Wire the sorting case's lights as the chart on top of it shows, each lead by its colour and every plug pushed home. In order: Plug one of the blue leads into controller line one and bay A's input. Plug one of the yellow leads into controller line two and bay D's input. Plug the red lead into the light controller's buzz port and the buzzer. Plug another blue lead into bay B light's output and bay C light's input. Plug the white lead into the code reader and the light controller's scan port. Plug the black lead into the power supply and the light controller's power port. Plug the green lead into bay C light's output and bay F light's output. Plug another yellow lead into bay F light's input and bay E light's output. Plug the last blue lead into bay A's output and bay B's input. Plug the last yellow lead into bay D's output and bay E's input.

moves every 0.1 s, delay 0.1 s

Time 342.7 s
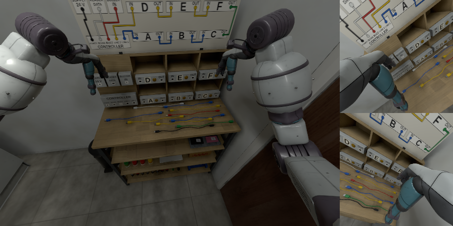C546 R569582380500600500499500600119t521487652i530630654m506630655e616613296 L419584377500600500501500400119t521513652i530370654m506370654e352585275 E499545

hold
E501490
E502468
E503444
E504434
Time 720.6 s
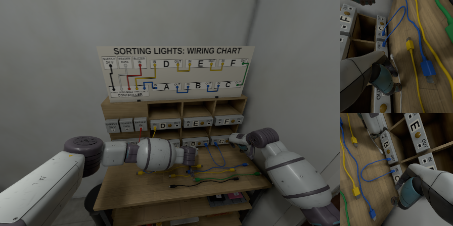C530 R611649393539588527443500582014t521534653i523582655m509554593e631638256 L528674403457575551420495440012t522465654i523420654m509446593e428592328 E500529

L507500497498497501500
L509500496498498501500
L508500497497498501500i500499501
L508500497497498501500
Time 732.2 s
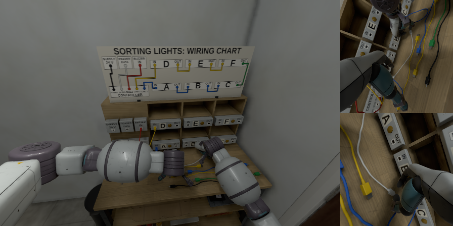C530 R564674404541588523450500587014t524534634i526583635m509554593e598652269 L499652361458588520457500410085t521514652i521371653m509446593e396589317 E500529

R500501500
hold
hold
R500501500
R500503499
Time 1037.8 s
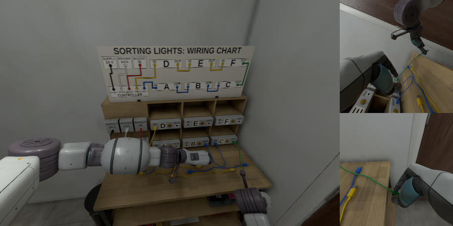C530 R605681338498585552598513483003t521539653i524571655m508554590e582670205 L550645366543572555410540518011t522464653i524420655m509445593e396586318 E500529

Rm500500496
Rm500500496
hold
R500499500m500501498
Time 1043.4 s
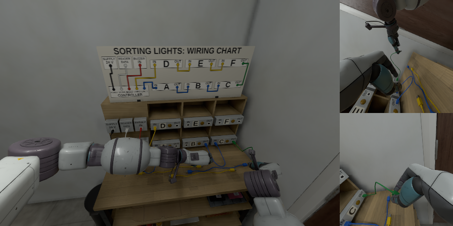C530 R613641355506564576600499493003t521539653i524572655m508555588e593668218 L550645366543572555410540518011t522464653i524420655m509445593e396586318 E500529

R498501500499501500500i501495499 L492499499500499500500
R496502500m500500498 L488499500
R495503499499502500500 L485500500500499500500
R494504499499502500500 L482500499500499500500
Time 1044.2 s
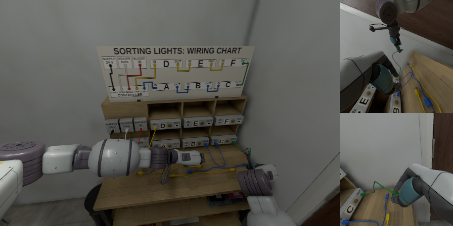C530 R609643354509567574599499488003t522539653i525572656m508555584e588669220 L537645365541572556410540515011t522464653i524420655m509445593e384585311 E500529

R492505500498503500500 L473499500500498500500
R493505500498503500500 L474499499500498500500
R493506500498503500500e494501506 L475499499
R493506499498503500500 L474499500500498500500
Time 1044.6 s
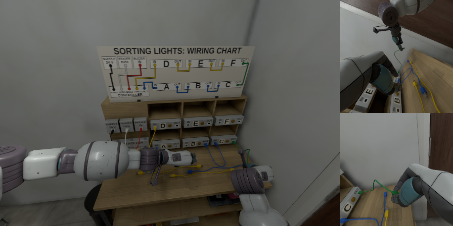C530 R606646354512569572599499484003t522539653i525572656m508555584e584670223 L526644365540572557409540513011t522464653i524420655m509445593e375583305 E500529

R492506499497503500500 L474499500
R492505499497503500500 L474500500500498500500
R492504499498503500500 L473500501500498500500
R493505499498503500500 L474501500
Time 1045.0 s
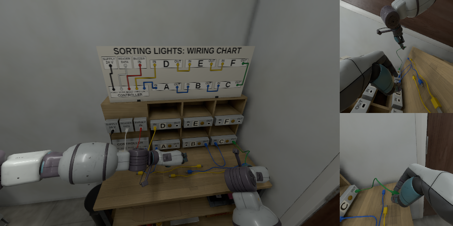C530 R603648354515571569598498480003t522539653i525572656m508555584e581671225 L514644365538572559409540510011t522464653i524420655m509445593e367582298 E500529

R493505500498503500500 L475499500500498500500
R493506500498504500500 L476499500
R491506500498505501500 L476500500500498500500
R489507501497506501500e488501511 L479499501
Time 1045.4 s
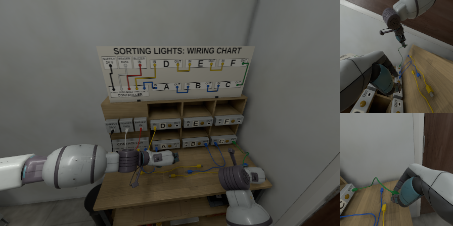C530 R600651353519573566597498475003t522539653i525572656m508555584e576671227 L504643365537571560409540508011t522464653i524420655m509445593e360579292 E500529

R488508501497507501500 L483499500499499500500
R488508502497509500500 L485499500499499501500
R487509502496509501500 L486499500500499501500
R487509503496509501500 L486500500500499500500
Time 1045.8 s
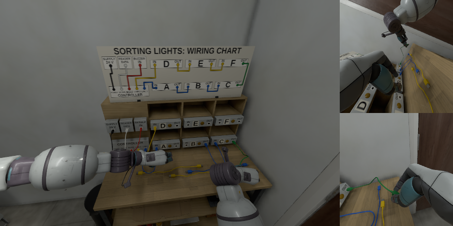C530 R595654354525576560593498464003t522539653i525572656m508555584e569672233 L496643365535572560408540506011t522464653i524420655m509445593e356576288 E500529

R487508503497510501500 L486500500500498500500
R487508503497510501500 L487500499
R487508503497509501500 L487499499500499500500
R488509502496509501500e485497516 L486499500
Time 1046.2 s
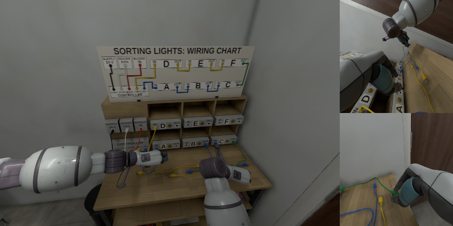C530 R590658354531579553588498452003t522539653i525572656m508555584e560671240 L490643365534572561408540505011t522464653i524420655m509445593e353575284 E500529

R487508502496509501500 L485499499500499500500
R488508502496509501500 L485499500
R487508503497509501500e469496514 L486500500500499500500
R488509503497510501500e460495512 L488500501
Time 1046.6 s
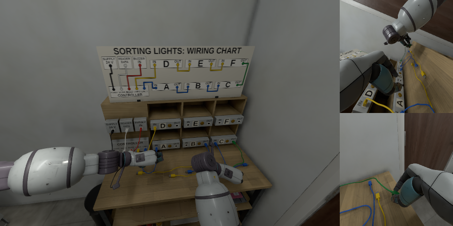C530 R585662355537582544580496441003t522539653i525572656m508555584e551670247 L484642365533572561408540503011t522464653i524420655m509445593e350574280 E500529

R487510503497509501500e459494511 L489500500500499500500
R487511502497508501500e465493510 L493500501
R488513501497507501500e470493508 L497501500
R491512502498507501500e475493507
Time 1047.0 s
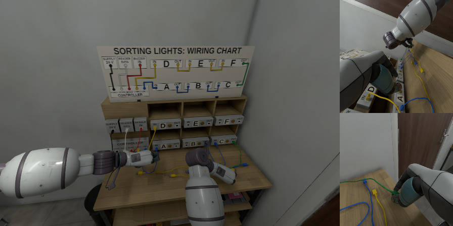C530 R580666355540584536572495431003t522539653i525572656m508555584e536667251 L481643365533572562408540502011t522464653i524420655m509445593e349573278 E500529

R493510502498506501500
R494509502498504501500e485495505
R495508501499503501500
R496505501499502500500
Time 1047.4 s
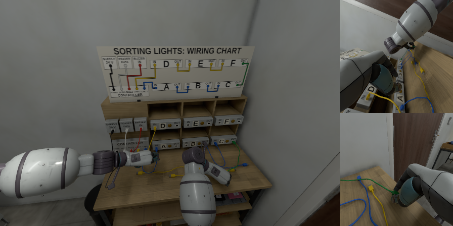C530 R577670356541586531567494426003t522539653i525572656m508555584e530665253 L480643365533572562408540502011t522464653i524420655m509445593e348573278 E500529

R498503501
R499501501500501500500
hold
hold
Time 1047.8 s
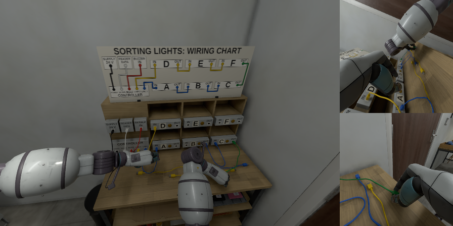C530 R576672356542586529565493425003t522539653i525572656m508555584e528664254 L480643365533572562408540502011t522464653i524420655m509445593e348573278 E500529

hold
R500501500
Rt501504499i500496499
R500502500m500500501
R500503500t501503499
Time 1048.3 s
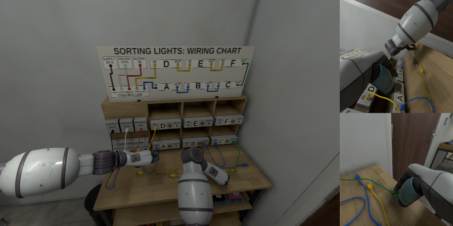C530 R576672356542586529565494425003t522539653i524572656m508555584e529664254 L480643365533572562408540502011t522464653i524420655m509445593e348573278 E500529

R500503500m500500502
R500502500i501497499m500500502
R500502500
R500502500i500497499m500500501
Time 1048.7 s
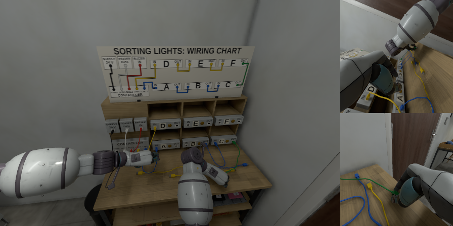C530 R576673356542586529565493425004t522539653i525572655m508555586e528664254 L480643365533572562408540502011t522464653i524420655m509445593e348573278 E500529

Rm500500501
hold
hold
Rt500501500i500498500
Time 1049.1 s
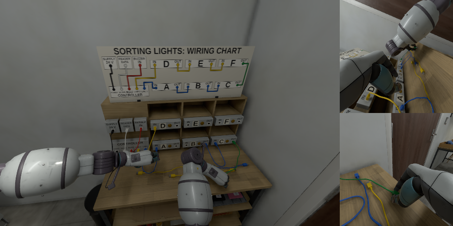C530 R576674356542586529565493425004t522539653i524572655m508555587e528664254 L480643365533572562408540502011t522464653i524420655m509445593e348573278 E500529

Rt501500500i500499500
Rt500499500i500501500
hold
Rt500499500i500501500
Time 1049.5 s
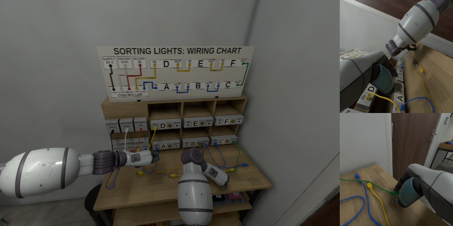C530 R576674356542586529565494425006t522538653i524573656m508555587e528664254 L480643365533572562408540502011t522464653i524420655m509445593e348573278 E500529

Rt500499500i500502500
Rt500495500i499505500
Rt500492500i499510499m500500502
Rt500490500i499512499m500499504
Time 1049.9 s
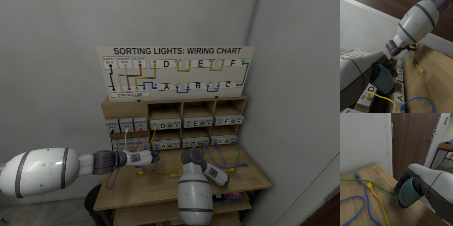C530 R576674356542586529565494425013t522533653i523578655m508555588e528664254 L480643365533572562408540502011t522464653i524420655m509445593e348573278 E500529

Rt500494500m500499504
Rt499498500i499504500m500500503
Rt500502500
Rm500501501
Rm500500501
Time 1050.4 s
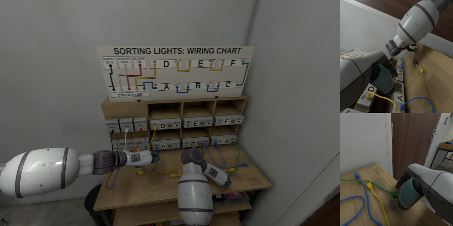C530 R576674356542586529565494425020t522530653i522587655m509554592e528664254 L480643365533572562408540502011t522464653i524420655m509445593e348573278 E500529

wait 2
R501499499500499500500t500501500i500499500
R501497499500498500500t500507499i501494499m500500499
R500494500500496500500t499502500i500498500m500500501e507503497
R499491500500495500500t500504499i501496499m500501500
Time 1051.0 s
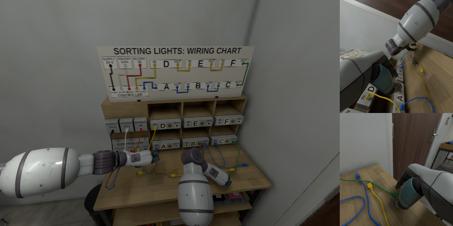C530 R576672356541586531568494427014t522534653i523583654m509554592e530665253 L480643365533572562408540502011t522464653i524420655m509445593e349573278 E500529

R500489500500493500500t500510498i501490498m500500497e513505495
R501487500500491500500t500499500i500500501m500500501e518505494
R503489499500489501500i499503501m500500501e525507492 L500500499
R503490499500488501500e530508490 L501499499
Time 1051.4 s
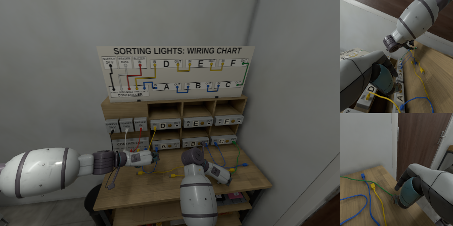C530 R576667357537586535576494436012t521535653i523581655m509554593e537667250 L480642365533572562408540503011t522464653i524420655m509445593e349573278 E500529

R503494498500486501500e535508487 L502500499
R503496498501484501500e537507484 L502499501
R504497498500483502500 L502500501
R504498497500483502500e525506480
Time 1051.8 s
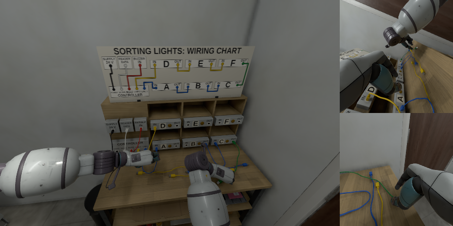C530 R577665356527587542589495454015t521533653i523583655m509554593e551670244 L481643365533572562408540502011t522464653i524420655m509445593e349573278 E500529

R503497497501483502500 L501500500
R504498497501483502500 L501500500
R504497498500483501500 L502499500
R504497499500483501500 L503499500
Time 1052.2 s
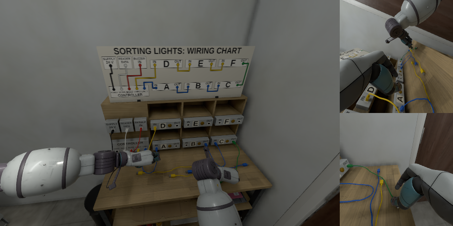C530 R578664355514587548597497478015t521533653i523583655m509554593e560672235 L482642365533572562408540502011t522464653i524420655m509445593e349573279 E500529

R504497499501483502500e526501481 L503500501
R504498498501483502500 L502501501
R504497499501483501500e538497483 L502500501
R504498499500483501500 L503500500
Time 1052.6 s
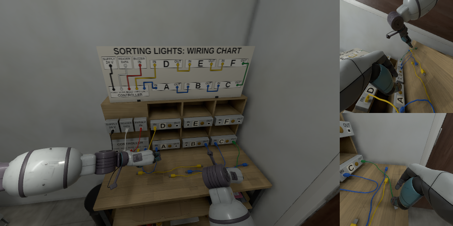C530 R578663355501587550600499499015t521533653i523583655m509554593e568672229 L482642366533572562408540502011t522464653i524420655m509445593e349574279 E500529

R504498499500482501500e535495484 L506500501
R503500499500482501500 L510502501
R504500500500483501500 L512503501
R504500500500483501500 L513503501
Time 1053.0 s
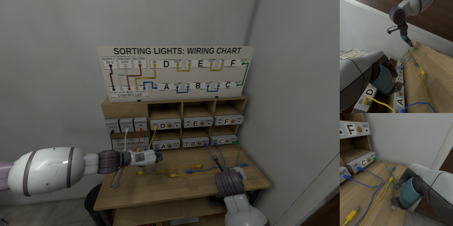C530 R579663355487587547596499528015t521533653i523583655m509554593e585670222 L486643366533572562408540502011t522464653i524420655m509445593e351576282 E500529

R504500500501483501500e533491486 L513502501
R503499500501483501500 L513500502
R503500500500483501500 L513501501
R503499501500483501500 L513501501
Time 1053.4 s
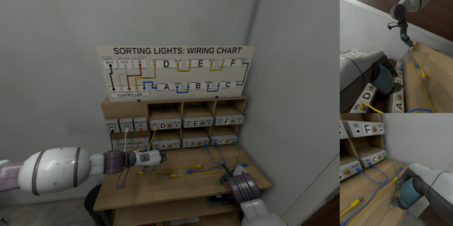C530 R580662354475587543586500551015t521533653i523583655m509554593e599666217 L492643367533572562408540503011t522464653i524420655m509445593e354578285 E500529

R503500501501483500500 L512502501
R504500501501483500500e536483491 L513502501
R504500501500483501500 L513501501
R503500502500483501500 L514502502
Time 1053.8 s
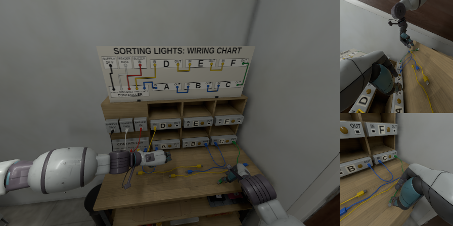C530 R580662354466587535571499571015t521533653i523583655m509554593e613659213 L497644367533572561408540502011t522464653i524420655m509445593e358581288 E500529

R503501502500482501500 L516503503
R503502503500482502500 L519503503e513506512
R503502503501483502500 L521503503
R503503504501483502500 L523502502
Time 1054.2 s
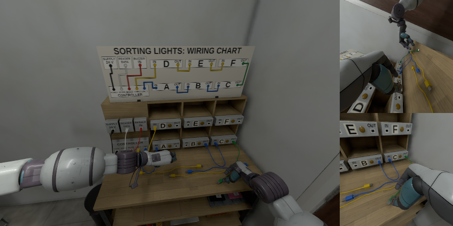C530 R580663355457587525550500586015t521533653i523583655m509554593e626651213 L505645369533572562408540503011t522464653i524420655m509445593e363584293 E500529

R502504503500483502500 L523505501
R502501504500484502500 L523502503
R502501504500486502500 L522502502
R502502503501487501500 L519502502
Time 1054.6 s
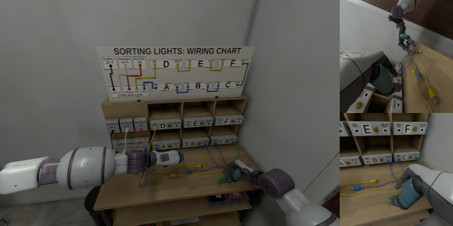C530 R580664356451586514529500596015t521533653i523583655m509554593e637642216 L515647369533572561408540502011t522464653i524420655m509445593e370589299 E500529

R502501503501488501500 L515501502
R501501503500490501500 L513501501
R501501502500493501500 L510501501
R501501501500495501500 L508501501
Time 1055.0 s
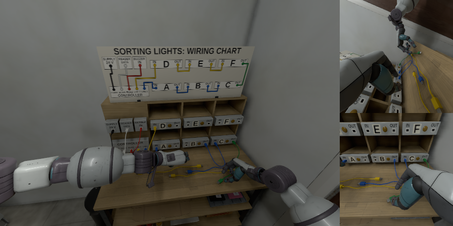C530 R581664357449585508514500599015t521533653i523583655m509554593e642636219 L521648370533572561408540502011t522464653i524420655m509445593e374591302 E500529

R500500501500496501500 L505501501
R500500501500497501500 L503501501
hold
hold
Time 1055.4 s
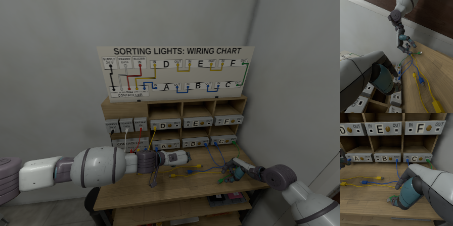C530 R581665357447585505510500600015t521533653i523583655m509554593e643635220 L522648370533572562408540502011t522464653i524420655m509445593e375592303 E500529

hold
Re496505500
Re485516499
R500500501e475525498
